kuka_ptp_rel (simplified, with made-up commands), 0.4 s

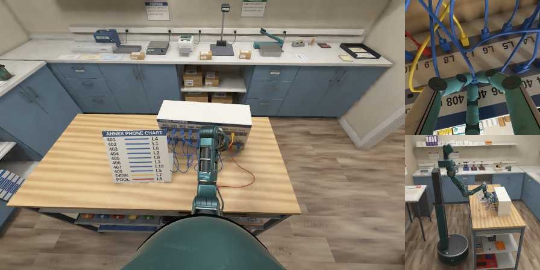R joints 4 24 96 -25 -100 -45, 634 -73 163, 75 2 -67, 47 69 54, 11, tips 0 -9 153, 13 8 152, -15 8 153. Torso joints 820. Base. Head 0 50. Camera 107 0 810, 64 0 -77, 0 -100 0

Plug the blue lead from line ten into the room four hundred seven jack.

PTP_REL {A1 0.01, A2 0.03, A3 -0.08, A4 0.01, A5 0.03, A6 0.01}
GRIP(0.0)
SET_thumb({thumb_x 0.0, thumb_y 3.8, thumb_z -2.2})
SET_index({index_x -15.9, index_y -8.8, index_z -9.5})
